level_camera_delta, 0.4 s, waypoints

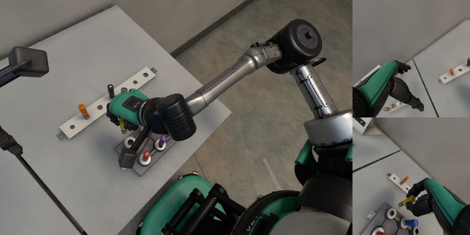R -33 501 187, -3 100 2, -80 -4 60, 9, tips 16 36 123, 24 59 124, 6 60 125, -10 42 56, -22 41 51. L -223 348 114, 0 100 0, 74 0 -67, 96, tips 15 12 123, 21 -106 124, 4 -106 125, -13 -107 122, -28 -104 102. Camera 664, 19 90 39, 98 -20 0

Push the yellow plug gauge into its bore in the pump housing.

R520516478500500499491t502522491i498491496m500488494r500500500l501499501 L500500500
